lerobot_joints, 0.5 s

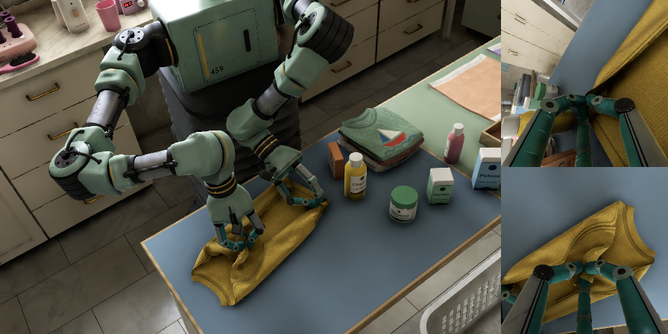R joints 81 41 -75 106 -139 112 -23, 530 -188 874, 19 7 -98, -64 -75 -18, 3, tips 0 -11 144, 8 4 143, -7 4 143. L joints 108 -13 -132 115 -162 117 -2, 501 9 859, 81 30 -51, 7 -90 -42, 0, tips 0 10 144, 5 -1 141, -4 -5 142. Torso joints 276. Base. Camera 1143 -354 1704, -68 23 -70, 43 89 -12
{"right_j1.pos": 80.6, "right_j2.pos": 41.0, "right_j3.pos": -74.9, "right_j4.pos": 105.9, "right_j5.pos": -139.3, "right_j6.pos": 112.2, "right_j7.pos": -22.9, "right_grip.pos": 2, "right_thumb_x.pos": 0.0, "right_thumb_y.pos": -10.8, "right_thumb_z.pos": 144.0, "right_index_x.pos": 7.8, "right_index_y.pos": 4.4, "right_index_z.pos": 142.8, "right_middle_x.pos": -7.2, "right_middle_y.pos": 3.7, "right_middle_z.pos": 142.8, "left_j1.pos": 107.8, "left_j2.pos": -13.3, "left_j3.pos": -131.6, "left_j4.pos": 115.2, "left_j5.pos": -162.4, "left_j6.pos": 116.6, "left_j7.pos": -1.9, "left_grip.pos": 0, "left_thumb_x.pos": 0.0, "left_thumb_y.pos": 9.9, "left_thumb_z.pos": 144.0, "left_index_x.pos": 5.4, "left_index_y.pos": -1.4, "left_index_z.pos": 141.5, "left_middle_x.pos": -4.3, "left_middle_y.pos": -5.0, "left_middle_z.pos": 141.7, "t1.pos": 275.7, "forward.pos": 0.0, "left.pos": 0.0, "turn_left.pos": 0.0}

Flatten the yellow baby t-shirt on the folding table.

{"right_j1.pos": 80.6, "right_j2.pos": 41.1, "right_j3.pos": -75.2, "right_j4.pos": 106.0, "right_j5.pos": -139.0, "right_j6.pos": 112.6, "right_j7.pos": -23.1, "right_grip.pos": 0, "right_thumb_x.pos": 0.0, "right_thumb_y.pos": 0.1, "right_thumb_z.pos": 137.9, "right_index_x.pos": -4.9, "right_index_y.pos": -2.5, "right_index_z.pos": 134.8, "right_middle_x.pos": 5.5, "right_middle_y.pos": -3.1, "right_middle_z.pos": 134.7, "left_j1.pos": 107.7, "left_j2.pos": -13.7, "left_j3.pos": -131.8, "left_j4.pos": 115.0, "left_j5.pos": -162.1, "left_j6.pos": 117.0, "left_j7.pos": -1.9, "left_grip.pos": 22, "left_thumb_x.pos": 0.0, "left_thumb_y.pos": -17.0, "left_thumb_z.pos": 124.1, "left_index_x.pos": -23.7, "left_index_y.pos": 13.5, "left_index_z.pos": 115.0, "left_middle_x.pos": 23.4, "left_middle_y.pos": 13.7, "left_middle_z.pos": 114.4, "t1.pos": 275.7, "forward.pos": 0.0, "left.pos": 0.0, "turn_left.pos": 0.0}
